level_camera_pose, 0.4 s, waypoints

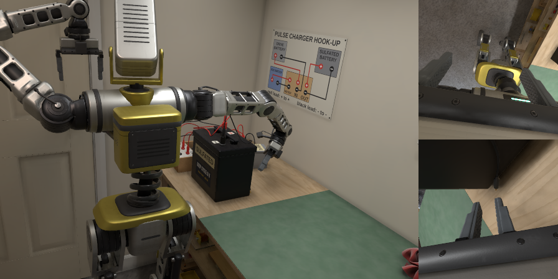R 282 647 1394, -47 75 -46, 1 53 85, 22. L -404 237 1127, 0 100 0, 89 0 45, 110. Base. Camera 754, 3 35 93, 100 -7 0
R570662599453575454501553585022 L399559532500600500589500545110 B500500500

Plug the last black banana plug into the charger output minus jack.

R566671599455576452513558580022
